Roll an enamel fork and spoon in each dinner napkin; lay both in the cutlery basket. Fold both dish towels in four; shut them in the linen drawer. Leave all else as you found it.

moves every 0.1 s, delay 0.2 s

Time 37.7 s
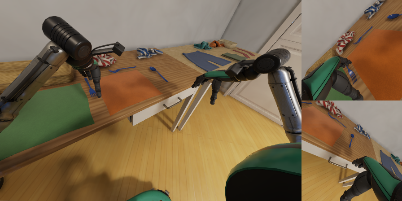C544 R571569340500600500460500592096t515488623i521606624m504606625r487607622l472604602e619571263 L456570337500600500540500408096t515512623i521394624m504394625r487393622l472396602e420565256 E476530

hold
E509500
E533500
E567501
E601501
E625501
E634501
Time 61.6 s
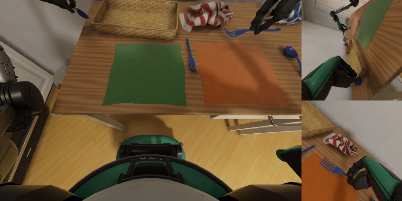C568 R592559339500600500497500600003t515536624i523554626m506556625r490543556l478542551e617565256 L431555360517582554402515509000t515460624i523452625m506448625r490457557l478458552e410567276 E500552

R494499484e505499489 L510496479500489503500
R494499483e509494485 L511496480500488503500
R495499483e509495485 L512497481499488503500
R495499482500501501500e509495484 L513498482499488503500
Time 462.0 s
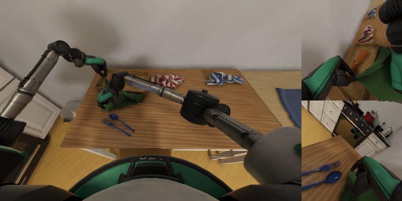C555 R444626328497600499402497482027t515518624i515576626m506544574r490540566l479539559e542571295 L435602367502600502430503428000t512460625i517448626m506455562r490457556l478458551e398571271 E500552

R509500500 L509500500 B500509500
R512500500 L512500500 B499511500
R513500500 L513500500 B499513500
R514499500 L515499500 B499515500
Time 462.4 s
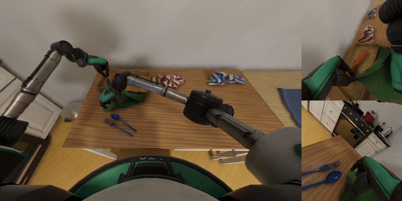C555 R447626328497600499402497482027t515518624i515576626m506544574r490540566l479539560e545572296 L438602367502600502430503428000t512460625i517448626m506455562r490457556l478458551e399571271 E500552

R515499500 L515499500 B500516500
R516501501 L515500501 B500516500
R516500501 L516500501 B500516500
R516500500 L517500501 B499516499
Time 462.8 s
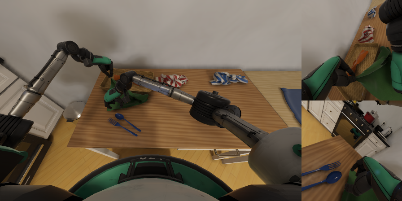C555 R453626328497600500402497482027t515518624i515576626m506544574r490540566l479539560e552573296 L444602368502600502430503428000t512460625i517448626m506455562r490457556l478458551e402572273 E500552

R516500500 L516499500 B499516499
R515500500 L514499499 B499515500
R512499500500499500500 L513499500 B500513500
R511500500 L511500500 B500511500
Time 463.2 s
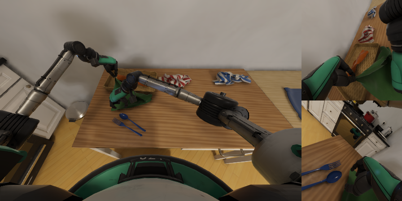C555 R460626328497600499402496482027t515518624i515576626m506544574r490540566l479539560e558575296 L450602368502600502430503428000t512460625i517448626m506455562r490457556l478458551e404573275 E500552

R510500501 L510500501 B500510500
R508500501 L508500500 B499508500
R505499500 L505499500 B500505500
L503499499
